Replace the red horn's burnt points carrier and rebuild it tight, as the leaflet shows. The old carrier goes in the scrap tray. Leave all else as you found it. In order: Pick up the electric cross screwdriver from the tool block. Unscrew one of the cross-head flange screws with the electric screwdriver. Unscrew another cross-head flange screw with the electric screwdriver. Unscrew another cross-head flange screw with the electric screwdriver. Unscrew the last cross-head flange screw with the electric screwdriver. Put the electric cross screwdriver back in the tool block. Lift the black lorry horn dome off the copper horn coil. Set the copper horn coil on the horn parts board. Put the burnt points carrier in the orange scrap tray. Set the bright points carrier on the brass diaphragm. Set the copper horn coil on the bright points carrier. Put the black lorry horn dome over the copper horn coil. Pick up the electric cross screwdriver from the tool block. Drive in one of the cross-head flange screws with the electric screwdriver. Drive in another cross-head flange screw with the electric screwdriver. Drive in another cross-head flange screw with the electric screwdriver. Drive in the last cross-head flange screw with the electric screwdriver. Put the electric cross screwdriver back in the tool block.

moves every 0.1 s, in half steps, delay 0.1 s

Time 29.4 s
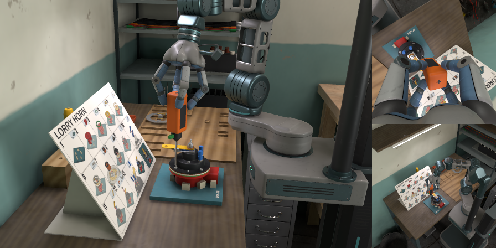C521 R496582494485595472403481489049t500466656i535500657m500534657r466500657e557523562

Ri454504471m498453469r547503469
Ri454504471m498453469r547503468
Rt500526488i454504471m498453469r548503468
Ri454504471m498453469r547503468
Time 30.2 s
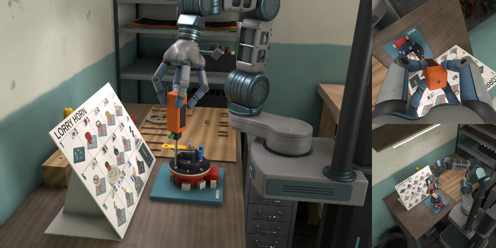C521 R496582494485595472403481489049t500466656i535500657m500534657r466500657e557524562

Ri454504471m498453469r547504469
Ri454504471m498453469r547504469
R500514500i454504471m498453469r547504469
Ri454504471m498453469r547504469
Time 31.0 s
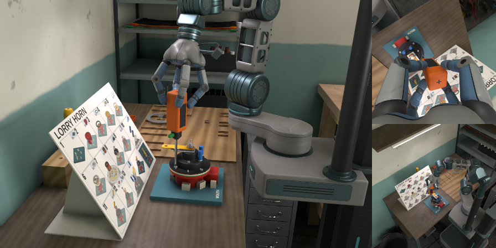C521 R496581494484595472403481489049t500467656i535500657m500534657r466500657e557524562

hold
R499514501
hold
R500512500
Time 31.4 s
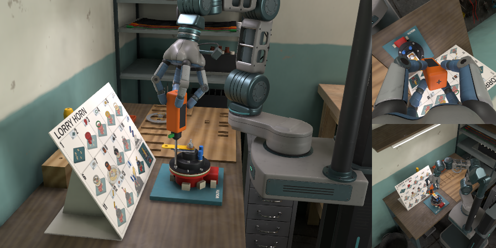C521 R496582494485595472403481489049t500467656i535500657m500534657r466500657e557524562

hold
R500510500
hold
hold
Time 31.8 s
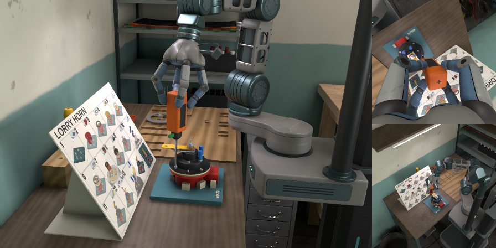C521 R496582494485595472403481489049t500467656i535500657m500534657r466500657e557524562

hold
hold
hold
hold
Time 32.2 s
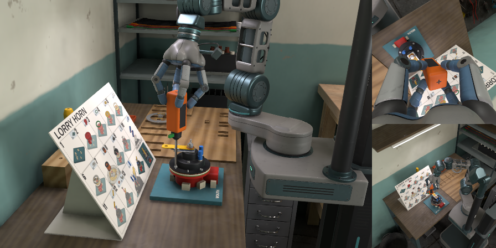C521 R496582494485595472403481489049t500467656i535500657m500534657r466500657e557524562

hold
hold
hold
hold
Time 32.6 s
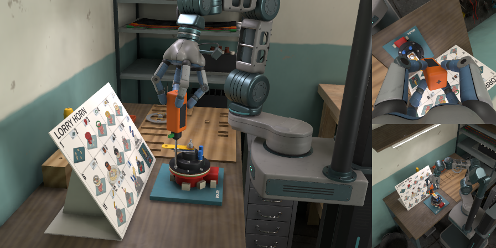C521 R496582494485595472403481489049t500467656i535500657m500534657r466500657e557524562

hold
hold
hold
hold
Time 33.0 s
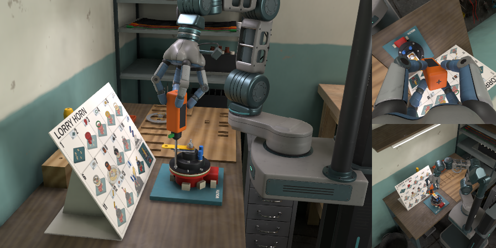C521 R496582494485595472403481489049t500467656i535500657m500534657r466500657e557524562

hold
hold
hold
hold
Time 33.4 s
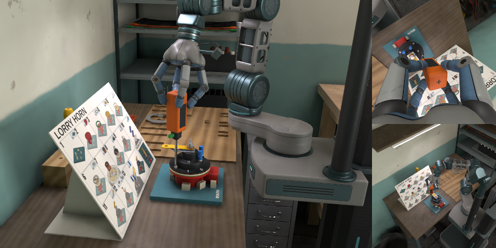C521 R496582494485595472403481489049t500467656i535500657m500534657r466500657e557524562

hold
hold
hold
hold
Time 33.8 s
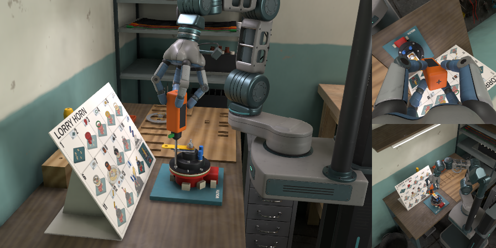C521 R496582494485595472403481489049t500467656i535500657m500534657r466500657e557524562

hold
hold
hold
hold
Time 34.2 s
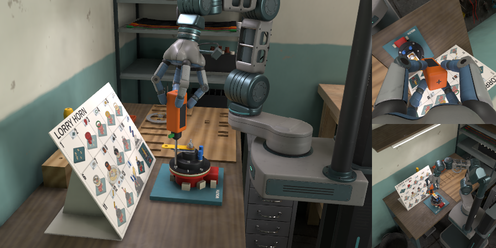C521 R496582494485595472403481489049t500467656i535500657m500534657r466500657e557524562

hold
hold
hold
hold
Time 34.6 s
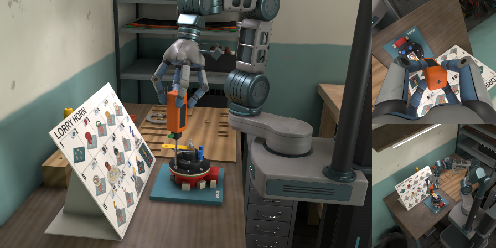C521 R496582494485595472403481489049t500467656i535500657m500534657r466500657e557524562

hold
hold
hold
hold
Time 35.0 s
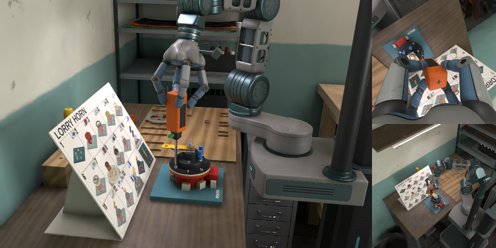C521 R496582494485595472403481489049t500467656i535500657m500534657r466500657e557524562

hold
hold
hold
hold
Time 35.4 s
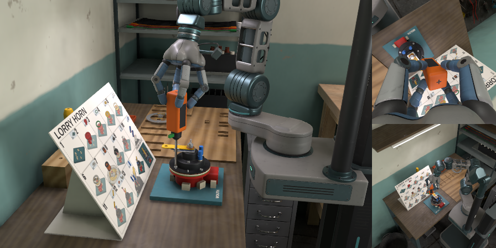C521 R496582494485595472403481489049t500467656i535500657m500534657r466500657e557524562

hold
hold
hold
hold
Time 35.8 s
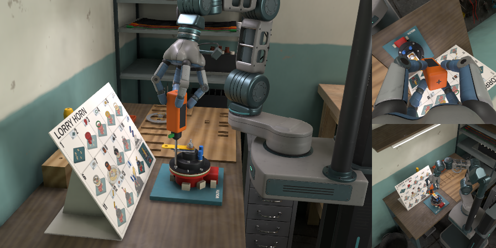C521 R496582494485595472403481489049t500467656i535500657m500534657r466500657e557524562

hold
hold
hold
hold
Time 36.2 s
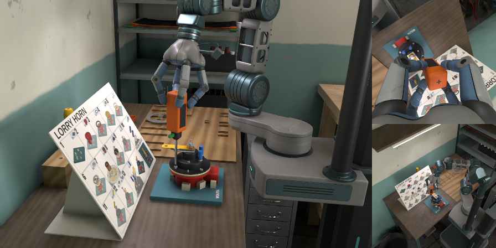C521 R496582494485595472403481489049t500467656i535500657m500534657r466500657e557524562

hold
hold
hold
hold
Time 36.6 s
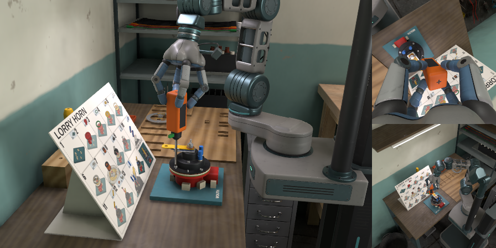C521 R496582494485595472403481489049t500467656i535500657m500534657r466500657e557524562

hold
hold
hold
hold
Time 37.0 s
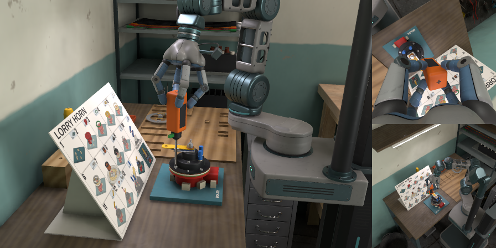C521 R496582494485595472403481489049t500467656i535500657m500534657r466500657e557524562

R500496500
R501482499
R509476490
R522482482
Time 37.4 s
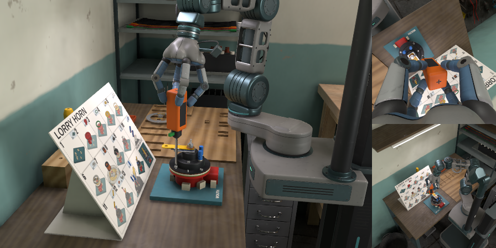C521 R496579493485595472402482489049t500466656i535500657m500534657r466500657e557524561

R537492471
R548496470
R557498487
R559498509e515504543
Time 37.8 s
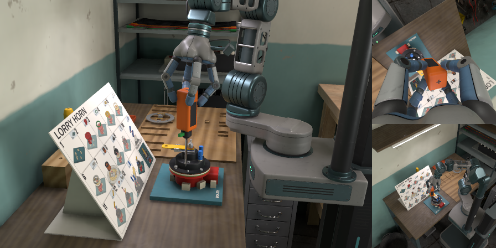C521 R504578488485595472402481488049t500466656i535500657m500534657r466500657e557524562

R551498521e518504546
R537500522e516504536
R521500513500500500500e508504521
hold
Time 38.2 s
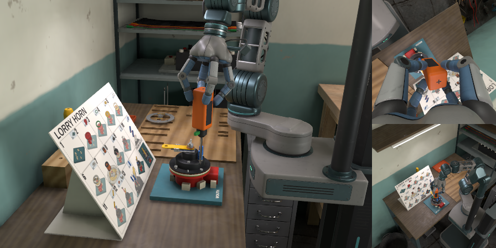C521 R514578492485595472402481489049t500466656i535500657m500534657r466500657e560525571

hold
hold
hold
R500506500
R501514499
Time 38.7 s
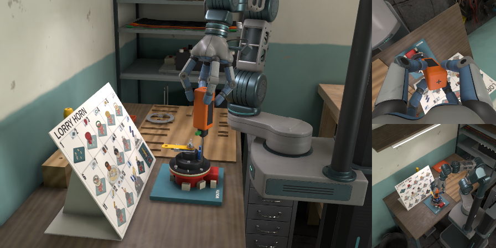C521 R514578492485595472402481489049t500466656i535500657m500534657r466500657e560525572

R501518499
R500516500
R501514501
R500510500
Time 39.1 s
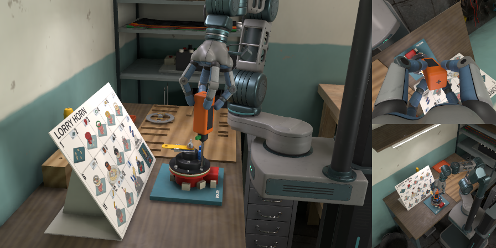C521 R514582492485595472402481489049t500466656i535500657m500534657r466500657e560525572

R500510500
R500512500
hold
hold
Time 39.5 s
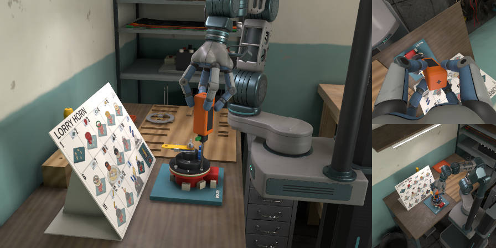C521 R514582492484595472402481489049t500467656i535500657m500534657r466500657e560525572

hold
hold
R500508500
hold
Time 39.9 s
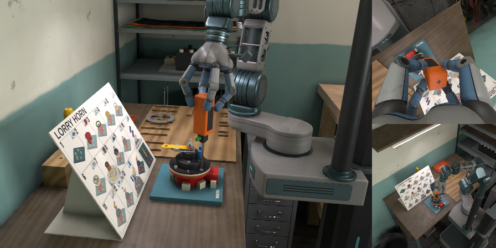C521 R514582492484595472403481489049t500467656i535500657m500534657r466500657e560525572

hold
hold
hold
hold
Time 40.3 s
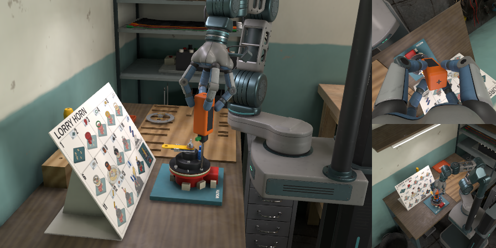C521 R514582492484595472403481489049t500467656i535500657m500534657r466500657e560525572

R500508500
hold
hold
R500508500
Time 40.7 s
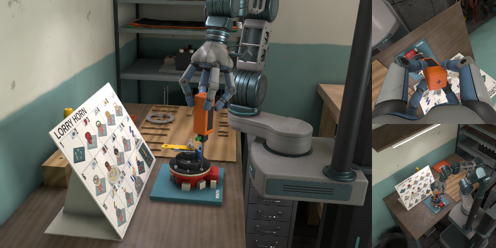C521 R514582492484595472403481489049t500467656i535500657m500534657r466500657e560525572

hold
hold
hold
R500508500
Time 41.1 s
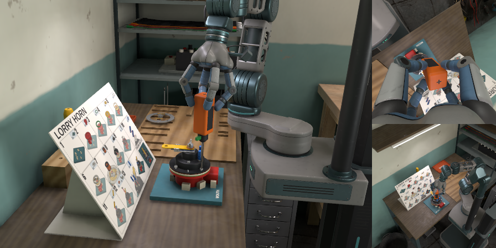C521 R514582492484595472403481489049t500467656i535500657m500534657r466500657e560525572

hold
hold
hold
R500508500
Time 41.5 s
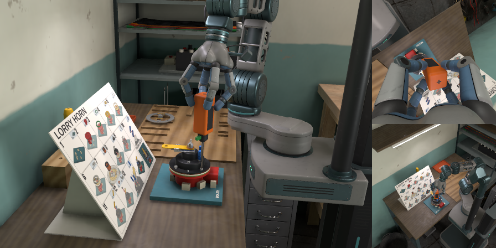C521 R514582492484595472403481489049t500467656i535500657m500534657r466500657e560525572

hold
hold
hold
hold
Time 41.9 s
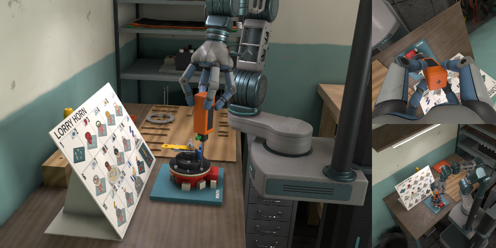C521 R514582492484595472403481489049t500467656i535500657m500534657r466500657e560525572

hold
hold
hold
hold
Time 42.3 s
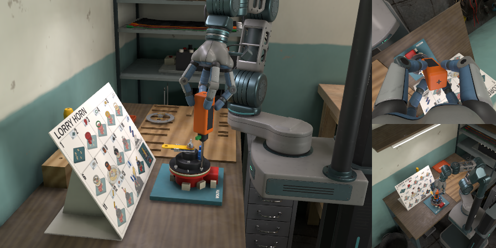C521 R514582492484595472403481489049t500467656i535500657m500534657r466500657e560525572

hold
hold
hold
hold
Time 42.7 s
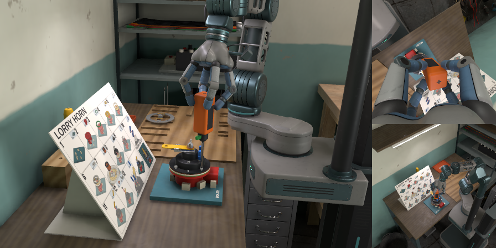C521 R514582492484595472403481489049t500467656i535500657m500534657r466500657e560525572

hold
R500494500
R501480501
R509476508
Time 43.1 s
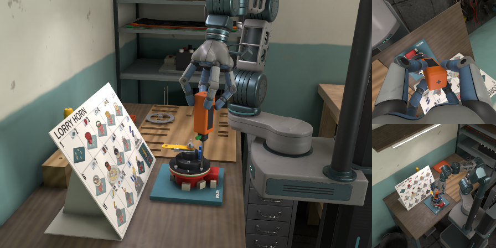C521 R514581492485595472402481489049t500466656i535500657m500534657r466500657e560525572

R520484523
R528492538
R530496548
R515498556
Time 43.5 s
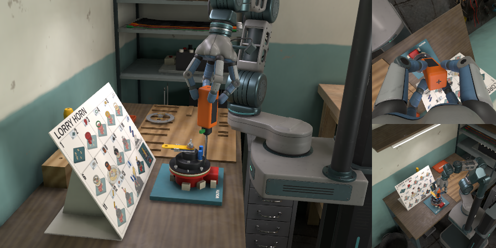C521 R518578497485595472403481489049t500466656i535500657m500534657r466500657e564528579

R493498558
R482500551
R480500538
R487500521
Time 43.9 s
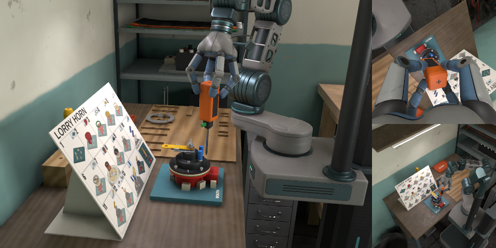C521 R517578508484595472403481489049t500466656i535500657m500534657r466500657e575528578

hold
R500500500499500499500
hold
hold
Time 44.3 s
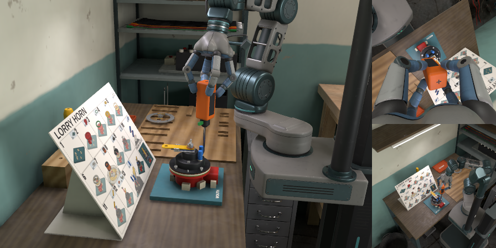C521 R516578510485595472402481489049t500466656i535500657m500534657r466500657e576527577

hold
hold
R500498500
hold
R499500499
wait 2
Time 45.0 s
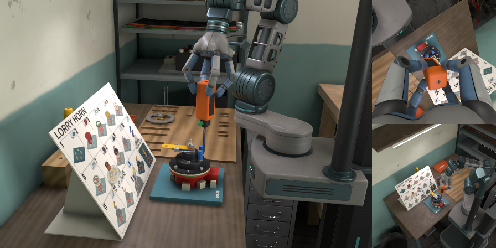C521 R516578510485595472402481489049t500466656i535500657m500534657r466500657e576527577

hold
R501506501
R500514503
R500518503
R499516501
